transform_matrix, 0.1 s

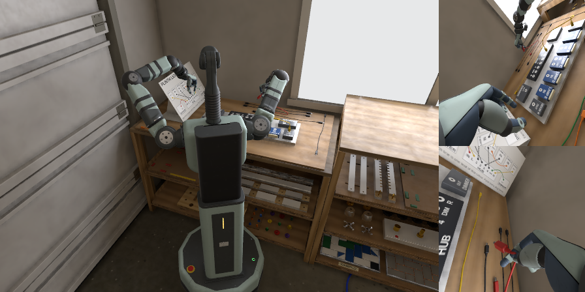R 635 -397 149, -1 4 -100, 95 32 0, 0, tips 7 50 100, 17 25 97, 5 41 58, -8 36 47. L 481 65 308, 0 0 -100, -71 70 0, 13, tips 13 -21 104, 13 -57 105, 5 -37 62, -9 -34 55. Base. Camera -1030 117 996, 81 -10 -58, -15 -99 -3
right matrix: -0.315 0.949 -0.009 0.635 0.948 0.316 0.037 -0.397 0.038 0.003 -0.999 0.149; gripper: 0.000; thumb: 0.007 0.050 0.100; index: 0.017 0.025 0.097; middle: 0.005 0.041 0.058; ring: -0.008 0.036 0.047
left matrix: -0.705 -0.709 -0.004 0.481 -0.709 0.705 -0.001 0.065 0.004 0.003 -1.000 0.308; gripper: 0.013; thumb: 0.013 -0.021 0.104; index: 0.013 -0.057 0.105; middle: 0.005 -0.037 0.062; ring: -0.009 -0.034 0.055
base: 0.000 0.000 0.000

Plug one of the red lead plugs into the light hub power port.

right matrix: -0.231 0.973 -0.010 0.660 0.971 0.232 0.058 -0.367 0.058 0.004 -0.998 0.142; thumb: 0.015 0.059 0.096; index: 0.018 0.022 0.095; middle: 0.005 0.040 0.057
left matrix: -0.705 -0.709 -0.005 0.481 -0.709 0.705 -0.001 0.065 0.004 0.003 -1.000 0.308; thumb: 0.013 -0.021 0.105; index: 0.013 -0.058 0.105
